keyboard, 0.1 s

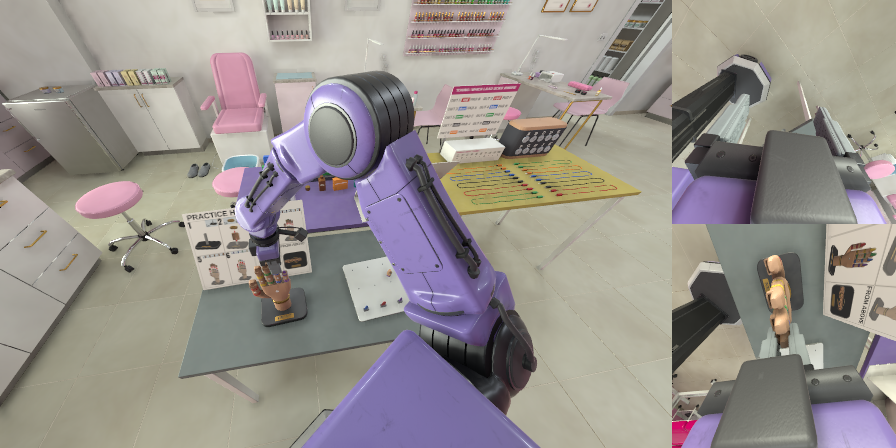R -172 543 373, 0 100 0, -22 0 98, 17. L -493 432 -190, 0 100 0, -75 0 66, 94. Head -42 45. Camera 801, 0 71 71, 100 0 0

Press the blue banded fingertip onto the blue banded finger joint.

R> f2 x17
